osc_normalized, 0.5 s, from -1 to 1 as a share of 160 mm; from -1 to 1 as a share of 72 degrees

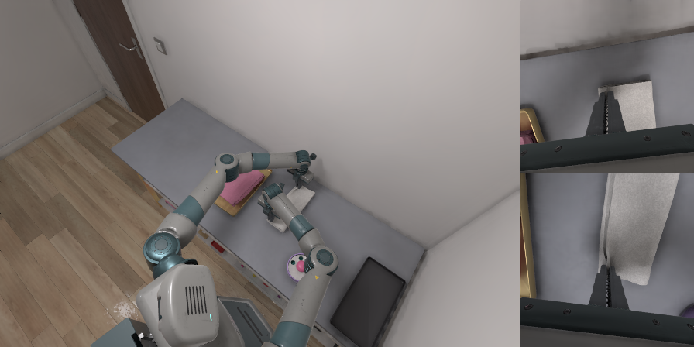R 539 244 32, 1 2 -100, 20 -98 -2, 3. L 774 294 33, 9 3 -100, 20 -98 -1, 3. Base. Camera 146 -182 1283, 34 44 -83, 77 -63 -1

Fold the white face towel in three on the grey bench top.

[-0.002, 0.004, -0.028, 0.024, 0.006, -0.001, 0.74, -0.001, 0.000, -0.025, 0.019, 0.006, -0.002, 0.72, 0.000, 0.000, 0.000]
